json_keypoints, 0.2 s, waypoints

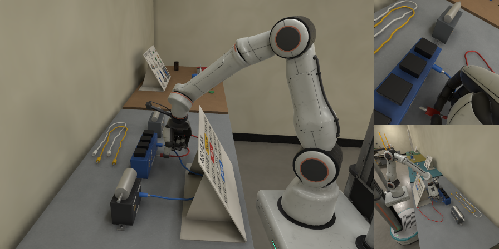R 503 -321 903, 20 28 -94, -10 -95 -31, 0, tips 24 52 153, 27 80 156, 9 64 89, -14 61 80, -31 60 72. Base. Camera 479 699 1509, -5 -91 -41, -100 4 3
{"arm": {"points": [479.4, -354.5, 1015.2, 504.1, -311.1, 905.6, 502.1, -330.0, 899.5], "thumb": [23.9, 52.0, 153.5], "index": [26.8, 79.7, 156.2], "middle": [9.4, 63.8, 89.0], "ring": [-14.2, 61.2, 79.7], "little": [-31.3, 59.7, 72.2]}, "base": [0.0, 0.0, 0.000]}

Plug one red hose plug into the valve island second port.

{"arm": {"points": [480.6, -353.9, 1007.3, 505.1, -310.1, 897.8, 503.1, -329.1, 891.6], "thumb": [27.7, 74.2, 141.8], "index": [30.5, 57.0, 142.0], "middle": [9.4, 63.8, 88.9], "ring": [-14.4, 61.6, 79.4], "little": [-30.5, 59.3, 72.8]}, "base": [-0.1, 0.0, 0.000]}
